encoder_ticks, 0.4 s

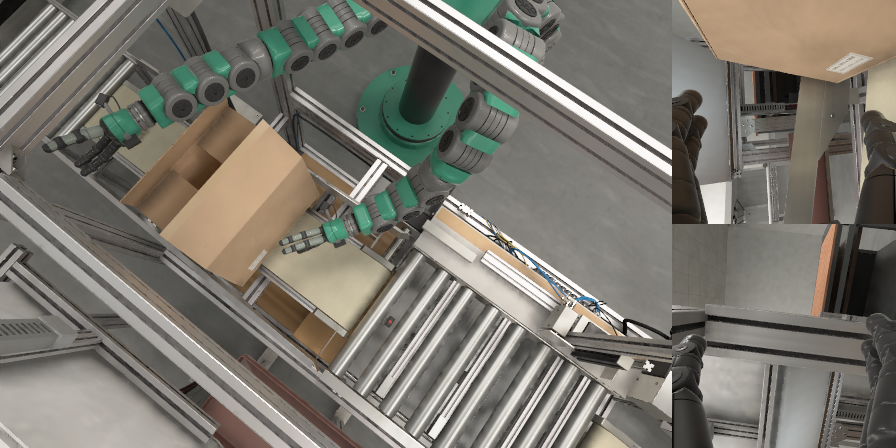R joints -39 31 28 -4 -159 -4 -26, 1063 -293 370, 97 -22 8, 4 -16 -99, 126, tips 0 -75 146, 12 74 147, -12 74 147. L joints -12 20 20 23 -61 -17 9, 887 123 69, 86 -46 -20, -18 10 -98, 126, tips 0 74 146, 12 -74 146, -12 -74 147. Camera 947 303 1208, -16 -12 -98, -66 76 1
1602,2403,2366,2000,243,2008,1750,126,0,-75,146,12,74,147,-12,74,147,1914,2277,2280,2307,1351,1856,2155,126,0,74,146,12,-74,146,-12,-74,147

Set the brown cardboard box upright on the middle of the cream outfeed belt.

done
